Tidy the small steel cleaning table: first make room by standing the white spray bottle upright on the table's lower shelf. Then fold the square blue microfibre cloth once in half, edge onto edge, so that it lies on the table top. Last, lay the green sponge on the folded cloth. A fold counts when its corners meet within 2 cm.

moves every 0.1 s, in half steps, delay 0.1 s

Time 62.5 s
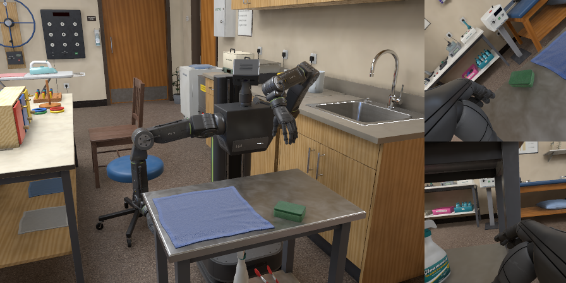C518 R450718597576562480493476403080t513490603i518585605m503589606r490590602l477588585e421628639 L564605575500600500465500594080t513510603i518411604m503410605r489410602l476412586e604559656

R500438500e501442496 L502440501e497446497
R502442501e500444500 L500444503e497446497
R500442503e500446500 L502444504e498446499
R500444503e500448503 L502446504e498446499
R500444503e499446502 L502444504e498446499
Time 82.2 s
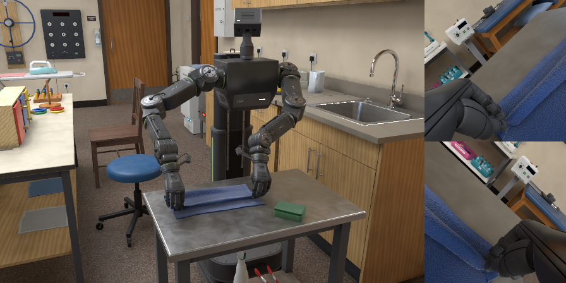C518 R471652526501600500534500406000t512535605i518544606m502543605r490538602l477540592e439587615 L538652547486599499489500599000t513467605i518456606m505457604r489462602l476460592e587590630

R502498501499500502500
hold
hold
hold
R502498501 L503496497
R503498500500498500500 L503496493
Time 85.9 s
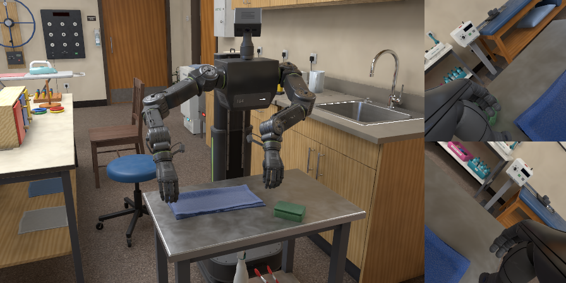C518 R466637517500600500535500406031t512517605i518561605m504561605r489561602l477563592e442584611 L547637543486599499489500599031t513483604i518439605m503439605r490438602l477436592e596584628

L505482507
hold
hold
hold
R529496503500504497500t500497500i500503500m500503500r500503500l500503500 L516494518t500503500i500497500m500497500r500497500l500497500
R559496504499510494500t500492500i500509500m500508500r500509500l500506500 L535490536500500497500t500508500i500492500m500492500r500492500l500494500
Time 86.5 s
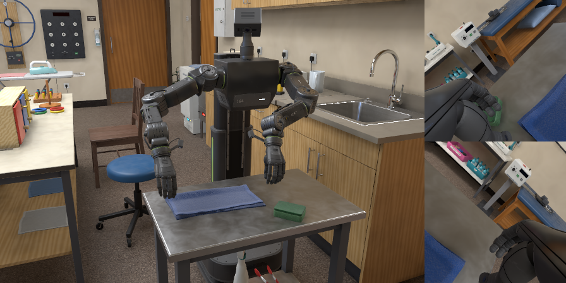C518 R465634517500600500534500406031t512517605i518561605m504561605r489561602l477563592e441583611 L548634544486599499489499599031t513483604i518439605m503439605r490438602l477436592e598581628

R598494502500518490500t500486500i500514500m500513500r500513500l500511500 L558484555499498494500t500513500i500487500m500487500r500487500l500490500
R624492503499524486500t500483500i500516500m500516500r500516500l500513498 L575480569t500516500i500484500m500484500r500484500l500485497
R638490501498528483500t500482499i500514500m500517500r500517500l500513496 L585478579501496493500t500518500i500486500m500483500r500483500l500485495
R644490503499530482500t500485498i500513499m500515500r500515500l500511495 L590480583502496494500t500516499i500488499m500485500r500485500l500488495e608488538
R646490505499530482500 L588482585503496493500i500492499e601486543
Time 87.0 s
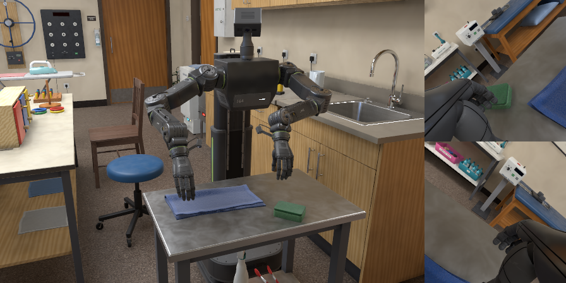C518 R483634516507600500523498403069t512498605i518580605m503580605r489581603l477579590e445585608 L559631553489599498488500599068t512501605i518420606m503420606r490419602l477419590e615581631

R646492505499530482500i500505499l499504498 L588486585503496493500i500494499l500496498e597484548
R646494507499530482500e572524465 L590490586502496491500e594488553
R646496507499530482500e579526466 L591494584502496491500e589488559
R646498510498532480500l500501500e585526468 L591494584503496493500e585488564
R645502515498532480500 L590496583503498493500e578492569
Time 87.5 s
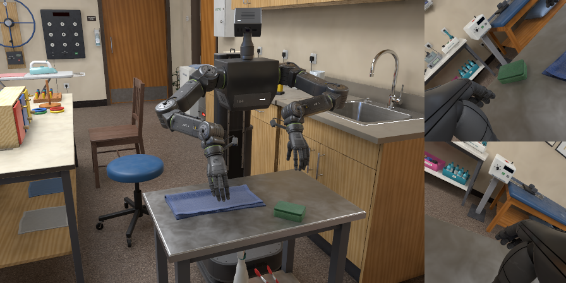C518 R512633516519598497502497400080t512489603i518589604m503589605r489590602l476587586e458590602 L577629569494600498485501599080t512511603i518412605m503411606r489410602l477412586e636579641

R645504517498532480500 L584498578503498493500e571490568
R646506520498532480500 L576498572502498494500e561490565
R646510523499532479500 L562500560502498494500
R642514525499532479500 L547498546
R630518523499530482500 L529498528
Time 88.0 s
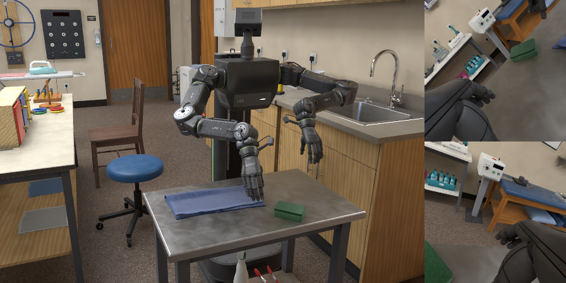C518 R542634518531595491479497402080t512489603i518589604m503590605r489590602l477587586e477596597 L594628584499600499483501599080t512511603i518412605m503411606r489410602l477412586e650577654

R613524522500526484500 L513498516501498498500
R580534516499520489500
R546540509
R519532505
hold
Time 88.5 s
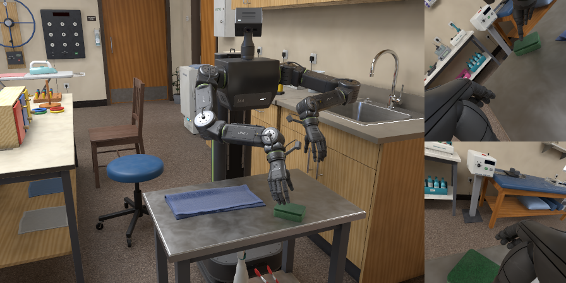C518 R564639521538591484462500407080t512489603i518589604m503590605r489590602l477587586e495600598 L597628587500600500482500598080t512511603i518412605m503411606r489410602l477412586e653576658

hold
hold
R500500503
hold
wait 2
R496498502 L497500500
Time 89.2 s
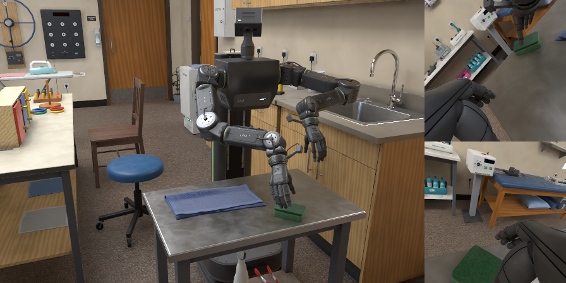C518 R565642521538591484462500408080t512489603i518589604m503590605r489590602l477587586e497601598 L597628587500600500482500598080t512511603i518412605m503411606r489410602l477412586e653576658

hold
hold
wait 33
R500500503
R500514503
R503528503500502500500
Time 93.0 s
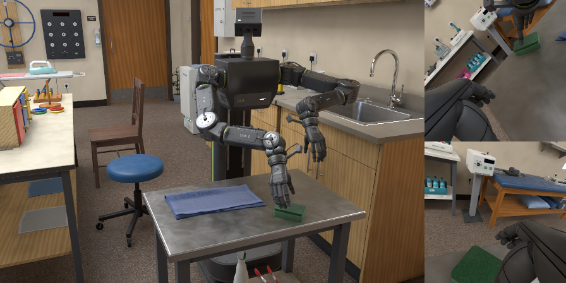C518 R564642521538591484462500408080t512489603i518589604m503590605r489590602l477587586e496601598 L597629587500600500482500598080t512511603i518412605m503411606r489410602l477412586e653576657

R503544503
R502550501
R500546503
R497538503e510506503
R497524503
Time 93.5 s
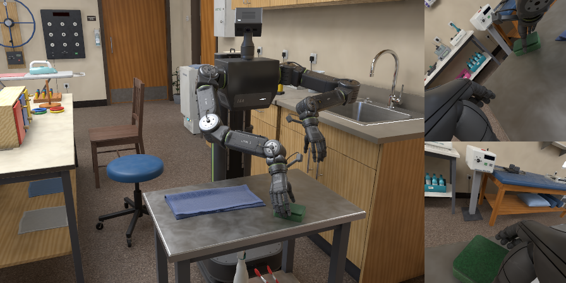C518 R565651521538591484461500408080t512489603i518589604m503590605r489590602l477587586e499604600 L597629587500600500482500598080t512511603i518412605m503411606r489410602l477412586e653576657

hold
hold
R499500502
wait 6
Rt500510502i500492501m500496500r500496500l500496502
Rt500516502i500487501m500490500r500490500l500492504
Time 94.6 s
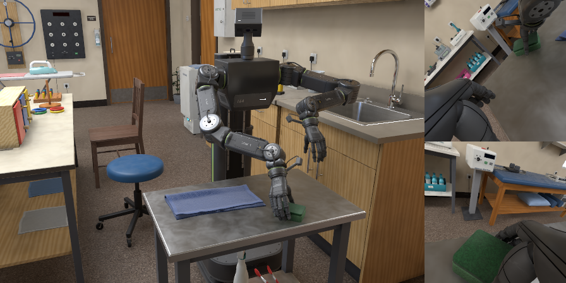C518 R565653521538591484461500408080t512489603i518589604m503590605r489590602l477587586e499604600 L597629587500600500482500598080t512511603i518412605m503411606r489410602l477412586e653576657

Rt500516501i500486501m500488500r500489500l500490505
Rt500512500i500488500m500488500r500489500l500489503
Rt500504500i500495500m500488500r500489500l500496501
Rt500506500i500495500m500495500r500496500l500496500
Rt500502500i500495500m500495500r500496500
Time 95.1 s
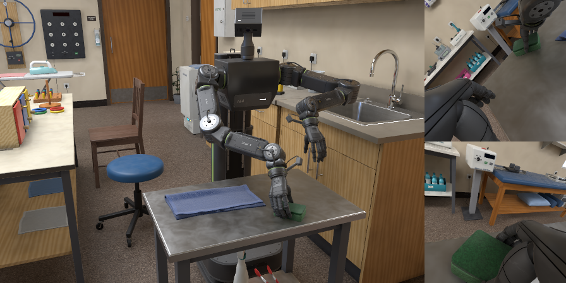C518 R565653521538591484461500408057t512504604i518574605m503574605r489574603l477573592e499604600 L597629587500600500482500598080t512511603i518412605m503411606r489410602l477412586e653576657

Ri500499500m500499500r500495500l500496500
Rt500509500i500496500m500498499
Rt501516499i500493500m500496499l500498500
Rt501518499i500492500
Rt501516499i500491500m500495500r500496499l500498500
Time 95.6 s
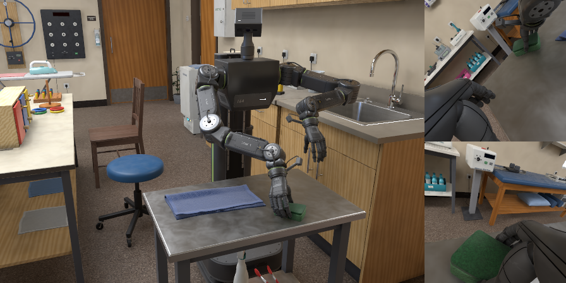C518 R565653521538591484461500408049t513509604i518571605m503570605r489569603l477569592e499604600 L597629587500600500482500598080t512511603i518412605m503411606r489410602l477412586e653576657

Rt500514498i500491499m500494499r500494499l500496500
Rt500510499m500494500r500494500l500495500
Rt499507499i500494499r500494500l500495500
Rt499505500i500496500r500495500l500496500
Rt499504500l500497500
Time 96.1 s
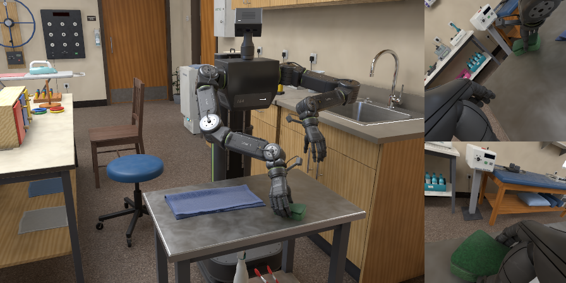C518 R565653521538591484461500408041t514513604i518566605m503566605r489564602l477565591e499604600 L597629587500600500482500598080t512511603i518412605m503411606r489410602l477412586e653576657

Rt499504500i500497500
Rt499504500i500498500
R499496502t499504500m500499500
R499476502
R497450503500498500500t499505500i500498500
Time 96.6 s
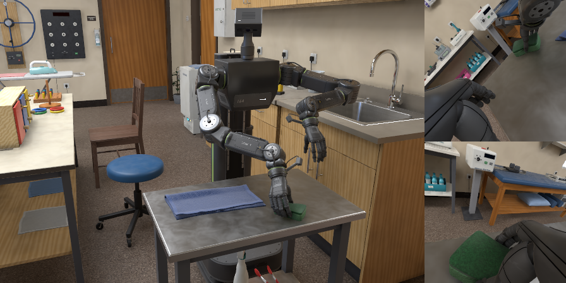C518 R565653521538591484461500408045t513508605i518567605m503566605r489563602l477563592e499604600 L597629587500600500482500598080t512511603i518412605m503411606r489410602l477412586e653576657

R480426509500492500500
R455414518500486500500
R420426528500480500500t500508500i500497500
R392450538501476498500t500513499i500494500m500497500e362488509
R374474544501472498500t500515498i500493499m500496499e347488523
